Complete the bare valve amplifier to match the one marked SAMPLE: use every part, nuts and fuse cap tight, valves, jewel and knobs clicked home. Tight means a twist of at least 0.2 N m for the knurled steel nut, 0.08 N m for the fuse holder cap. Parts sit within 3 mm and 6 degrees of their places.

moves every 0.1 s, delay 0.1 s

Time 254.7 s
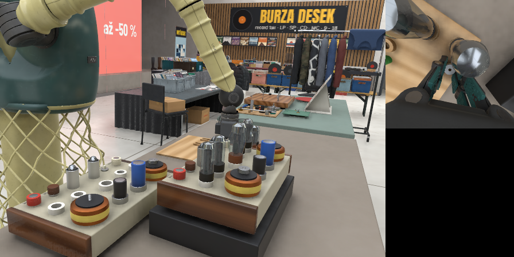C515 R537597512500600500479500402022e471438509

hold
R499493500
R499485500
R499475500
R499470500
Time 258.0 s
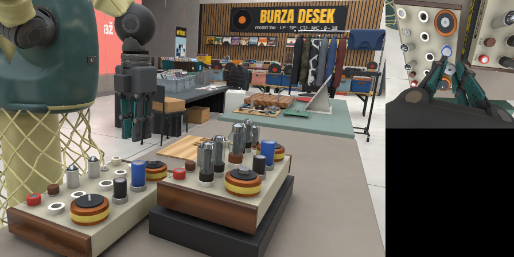C515 R468548416500600500580500440021e381407430

R471505457500486500500
R475510461499487500500e470520480
R480516469499490500500
R485521477499492500500
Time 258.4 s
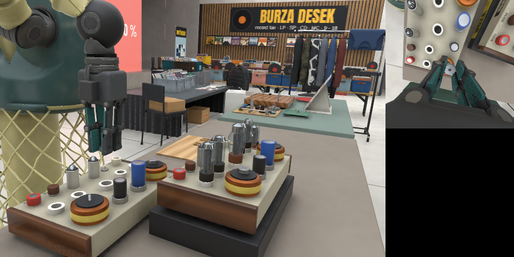C515 R455550398500600501591500459021e365415420

R490525486499495500500
R495526493
R498522498499499500500
R499517500
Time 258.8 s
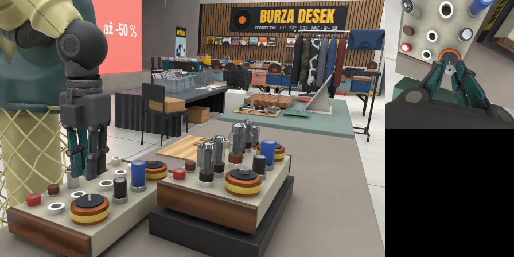C515 R450561391500600500594500466021e364422415

R500511501500500500500e503508496
R500507501
R500503501
hold
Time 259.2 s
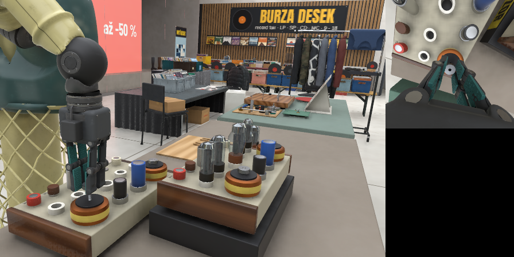C515 R449567391500600500594500466021e366426414

R500499502
hold
hold
R500502500
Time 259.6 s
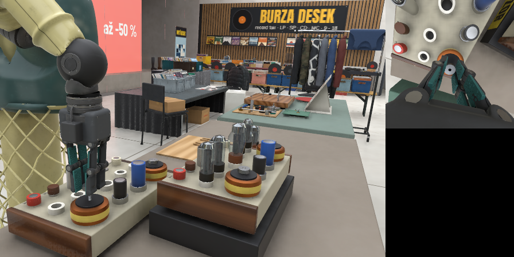C515 R449567391500600500594500466021e366426414

R501505500
R501506501
R501505501
R500502501
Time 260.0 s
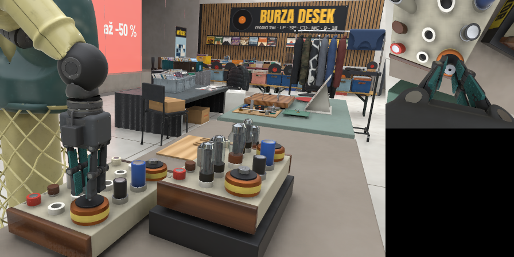C515 R450569391500600500594500466021e367427413

hold
hold
R499503501
R499506501500504500500
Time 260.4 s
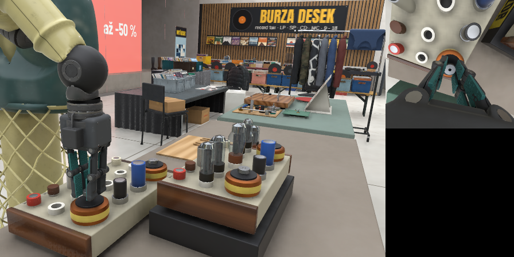C515 R450570391500600500594500466021e367427413

R499504501500523500500
R499501501500543500500e522485513
R499500501500553501500
R499500501500556501500
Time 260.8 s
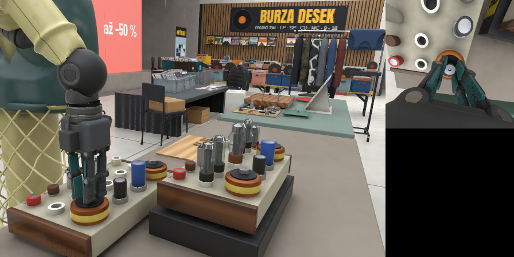C515 R450571391501600500579499438021e373424416

R499500501500556501500
R499500501500555501500e533485520
R499500501500555501500
R499500501500556501500
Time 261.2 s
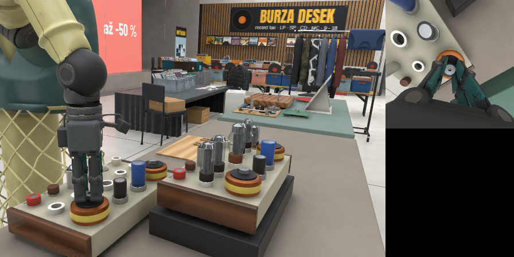C515 R450571391501600500508500400021e386417424

R499500501501555501500
R499500501501555501500
R498500501500556501500
R499500501500555501500
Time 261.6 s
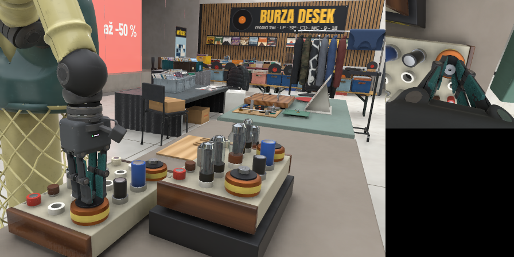C515 R450571391501600500432500426021e400412433

R499500501500554501500
R499500501500555500500
R499500501500556500500e527501520
R499500501500555501500
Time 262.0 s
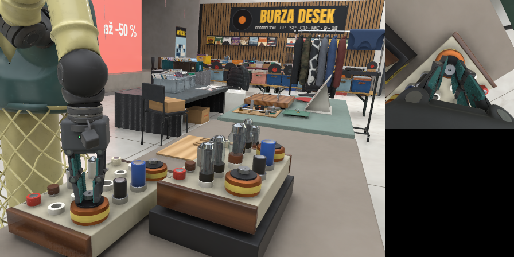C515 R450572391501600500400501500021e413411442

R498500501501555500500
R499500501500554500500
R498500501500555501500
R499500501500556501500
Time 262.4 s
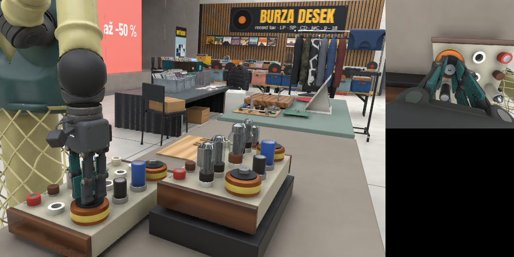C515 R450572391501600500431501573021e425412450

R499500501500555501500
R499500501500554501500
R498500501500555501500
R498500501501556501500
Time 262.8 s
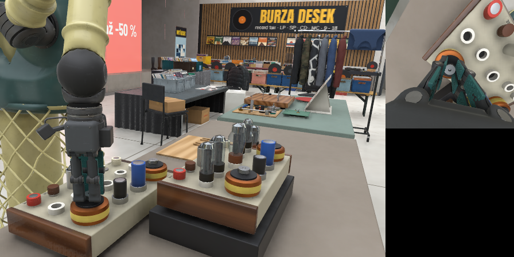C515 R450572391501600500506500600021e438416461

R499500501501555501500e529519524
R499500501500551501500
R499500501500532501500
hold
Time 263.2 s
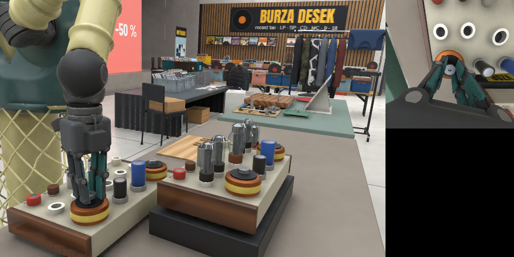C515 R450572391501600500577500564021e450423470

hold
hold
R499500501500500501515
hold
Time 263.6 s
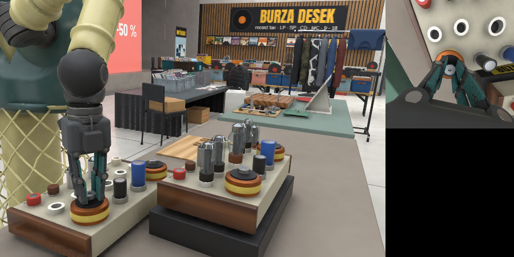C515 R450572391500600500583500556021e452425472

hold
R499499500500499500500
R499499500500487500500
R500499501500466500500
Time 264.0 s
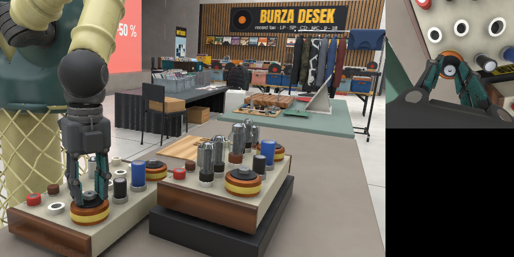C515 R449572391500600500583500556036e452425472

R500499501500450500500
R499500500500445500500
R500500500500445500500
R501499500500445500500
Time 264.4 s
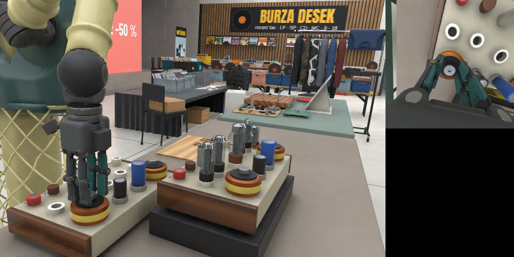C515 R449572391500600500533500595036e443419464

R501499501500445500500
R500499501500445500500
R499499501500445500500
R500499501500446500500
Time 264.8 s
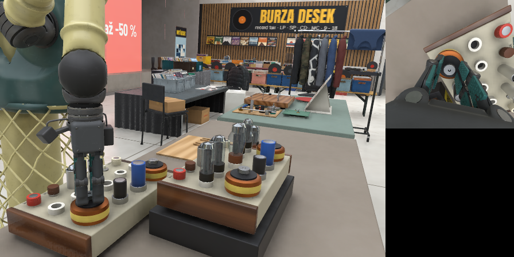C515 R450572391500600500452500588036e430413454

R500500501501446500500
R500499500500446500500
R500499500500446500500
R500499501500445500500
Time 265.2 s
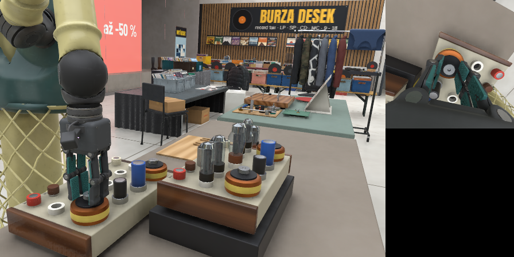C515 R449572391500600500404500526036e418411445

R500500501500446500500e469502477
R500499501500445500500
R499499500500445500500
R500499501500446500500
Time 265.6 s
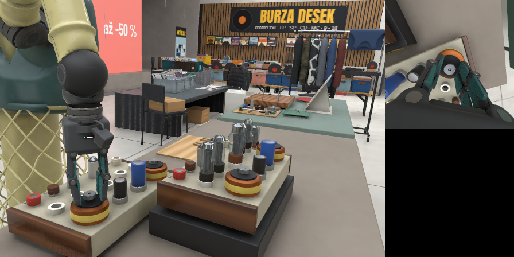C515 R450572391500600500415500447036e405412436

R500500501500446500500
R500500501500445500500
R500500501500446500500
R500499501500446500500e466514478
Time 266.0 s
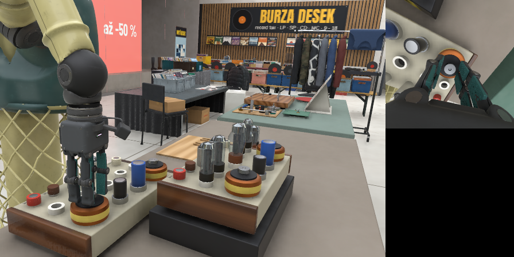C515 R449572391500600500482500402036e392415427

R499499500500445500500
R500499500500446500500
R500500501500446500500
R501500501500445500500e469522481
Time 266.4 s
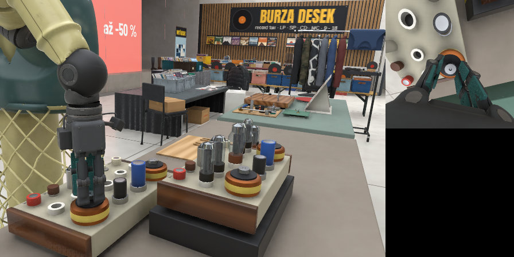C515 R449572391500600500559500419036e377422418

R500500501500458500500
R499500500500480499500
R500499501
R501499502500500500500
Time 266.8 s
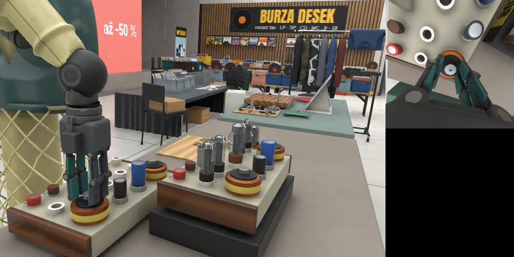C515 R449572391500600500594500466036e368428413

hold
R500499502
hold
hold
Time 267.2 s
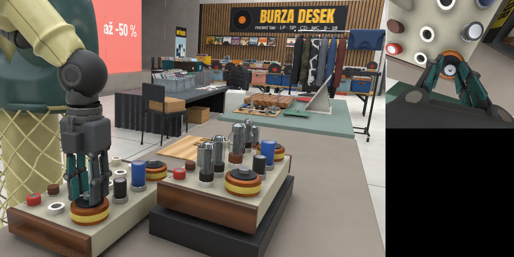C515 R450572391500600500594500466036e368428413

R500500500
R501499501500500500464
R501498501
R500498501
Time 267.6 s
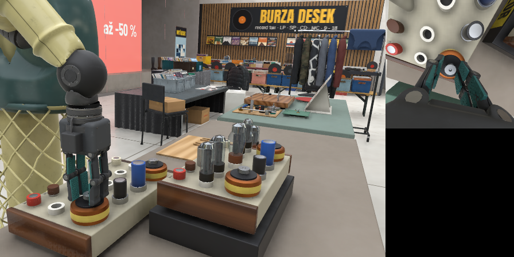C515 R450572391500600500594500466033e368428413

hold
R499498501500504500500
R499498501500523500500
R500498501500543501500e523483513
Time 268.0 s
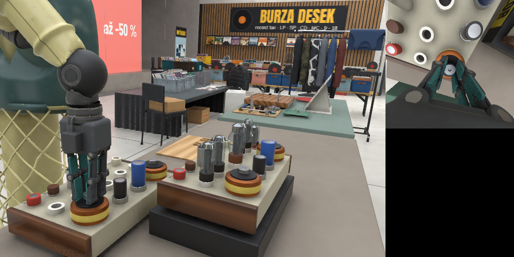C515 R450572391500600500593500464021e368428413

R500498501500553501500
R500498501500555501500
R499498501500556501500
R499498501500555501500e533483522
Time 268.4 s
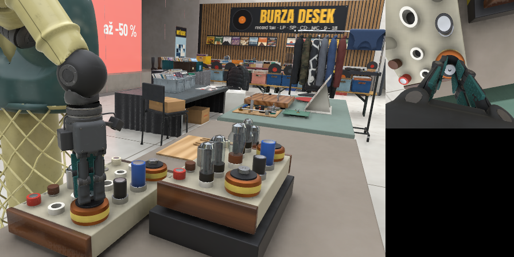C515 R450572391501600500547500412021e379420419

R499498501500555501500
R499498501500555501500
R500498501500555501500
R500498501500555501500e530492521
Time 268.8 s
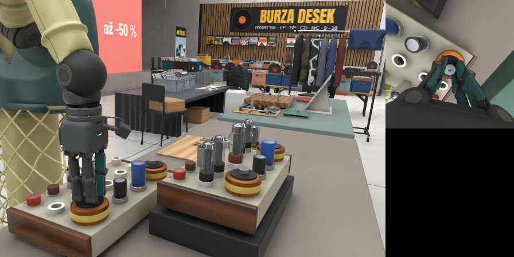C515 R450572391501600500467500406021e394414428

R500498501500555501500
R499498500500554501500
R500498501500555501500
R500498501500555500500
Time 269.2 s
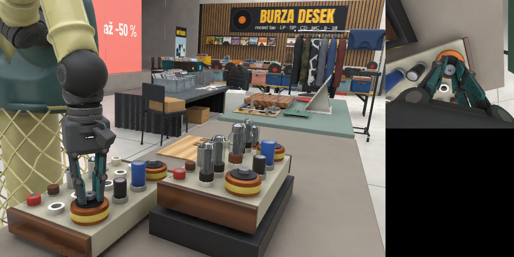C515 R450572391500600500408500460021e407411437

R500498501500554500500
R499498500500554501500
R499498500500555501500
R499498501500554500500
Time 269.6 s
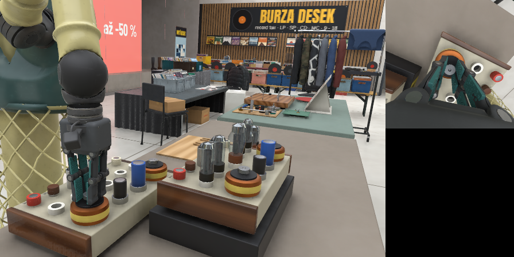C515 R450572391500600500408500540021e419411446

R499498501500554501500
R499498501500554501500e530508524
R500498501500554501500
R499498501500555501500
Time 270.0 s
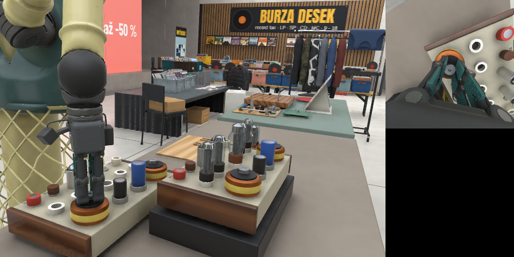C515 R450572391501600500466500594021e432414455

R499498501500555501500
R499498501500554501500
R499498501500555501500
R499498501500551501500
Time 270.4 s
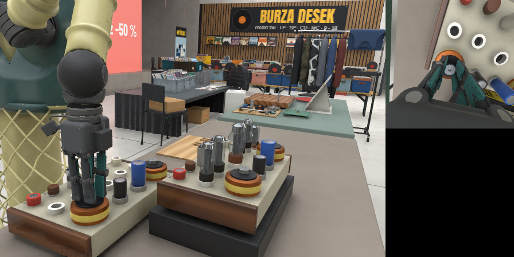C515 R450572391500600500546500589021e445420466

R500498501500532501500
hold
hold
R499498500500500500500
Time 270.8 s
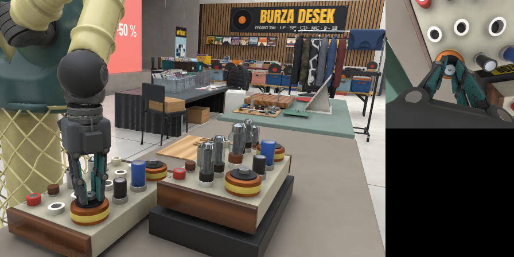C515 R450572391500600500583500556021e452425472

hold
hold
hold
hold
R499497500
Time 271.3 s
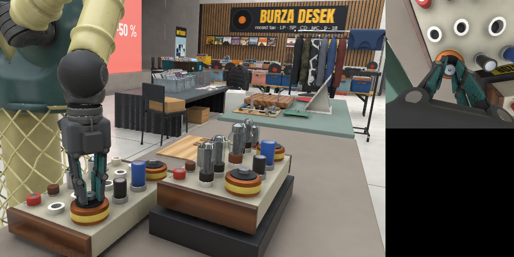C515 R450572391500600500583500556021e452425472

hold
R499496500
hold
hold
R499496500500500500515
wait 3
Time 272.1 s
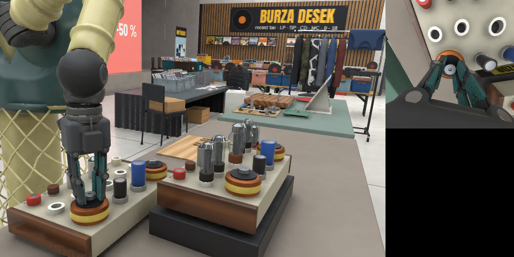C515 R450571391500600500583500556035e452425472

R500501501500488501500
R500501501500466501500
R499499501500450500500
R499499500500445499500
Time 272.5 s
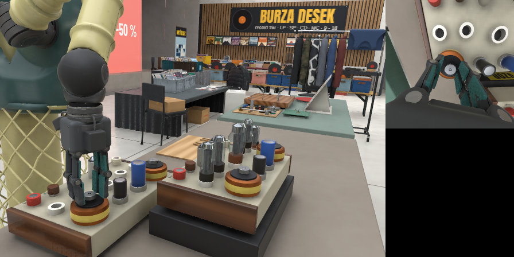C515 R450571391499600500568500574036e449423470

R500499500500445500500
R501499501500446500500
R501499501500445500500
R499499501500446500500
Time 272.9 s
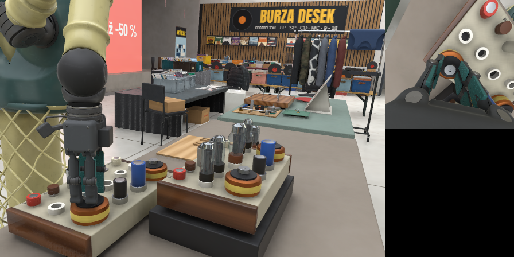C515 R450571391500600500492500600036e437415459

R499499500500445500500
R500499501500445500500
R500500501500446500500e469495476
R500500501500446500500
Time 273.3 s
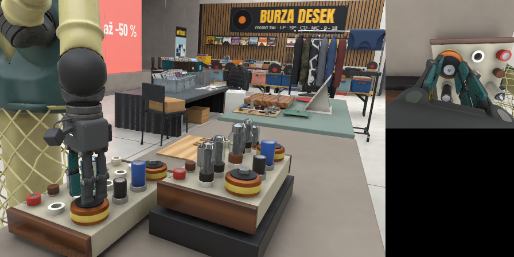C515 R449571391500600500421500562036e424411450

R500499501500446500500
R500499501500445500500
R500499501500445500500
R500499501500445500500
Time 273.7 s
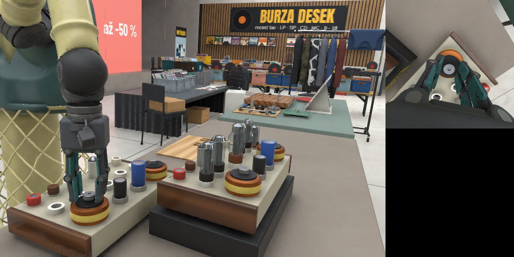C515 R449571391500600500401500485036e411410441

R500499500500446500500
R500500500500446500500e468507477
R500500501500446500500
R499499501500446500500
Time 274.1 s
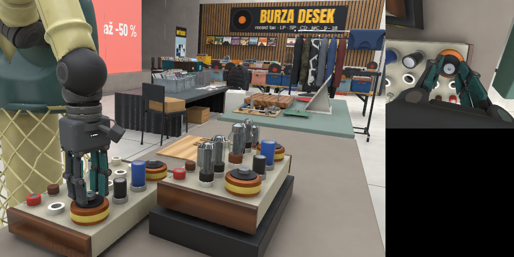C515 R450571391500600500444500417036e398412431

R500499501500445500500
R500500501500446500500e467515478
R500500500500446500500
R500499500500445500500
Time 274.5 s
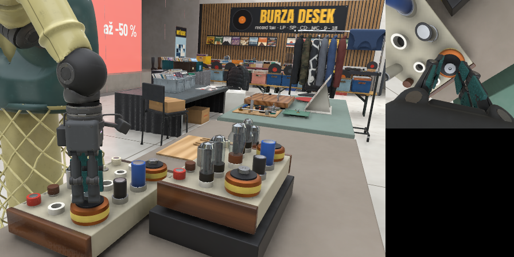C515 R449571391500600500522500402036e384418422

R500499501500445500500e468520480
R500500501500446500500
R500500501500458500500
R500499501499480500500
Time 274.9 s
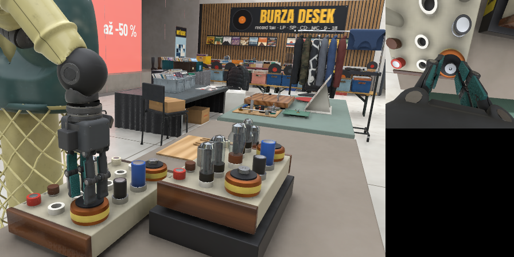C515 R449571391500600500587500450036e370426414

hold
R500499502500500500500
hold
R500499501
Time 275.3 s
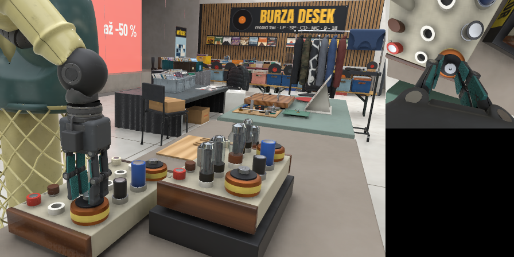C515 R449571391500600500594500467036e368427413

hold
R501502501
R501502502500500500464
hold
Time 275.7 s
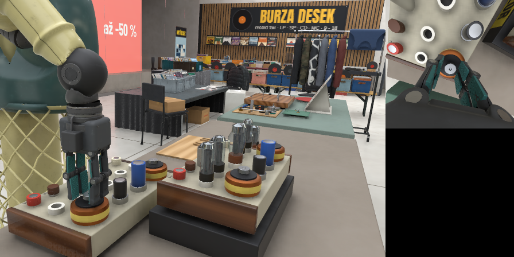C515 R450572391500600500594500466036e368428413

hold
hold
R500499501500512500500e503497502
R500499501500534500500
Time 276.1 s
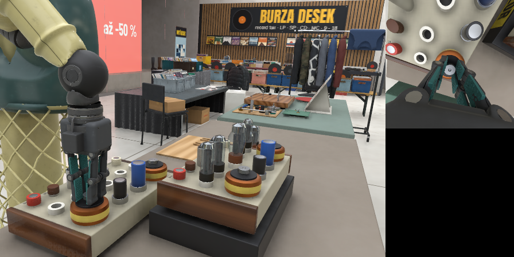C515 R450572391500600500594500467022e369428413

R500499501500550500500
R500499502500555500500e530479519
R500499502500554500500
R500499501500555501500
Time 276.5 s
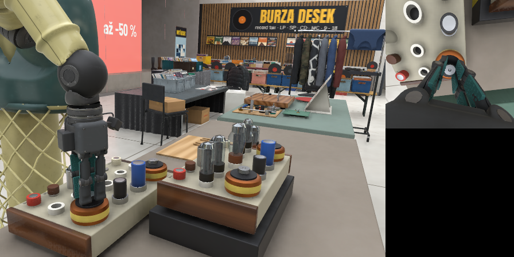C515 R450572391500600500555500417021e378422418

R500499501500554501500e533484522
R500498501500555501500
R500498501500554501500
R500498501500555501500
